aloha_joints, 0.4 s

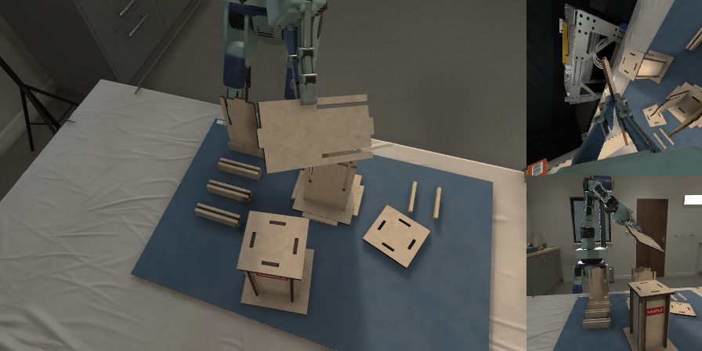R joints -28 16 2 112 59 -4 12, 602 313 426, 72 36 -59, -33 -56 -75, 5. Torso joints 387. Base. Camera 1000 425 838, -47 -25 -85, -35 93 -8
[-0.488, 0.271, 0.037, 1.963, 1.035, -0.062, 0.201, 0.04, 0.387, 0.000, 0.000, 0.000]

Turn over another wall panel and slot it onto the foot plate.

[-0.804, 0.265, -0.122, 2.058, 1.143, -0.391, 0.009, 0.00, 0.387, 0.000, 0.000, 0.000]
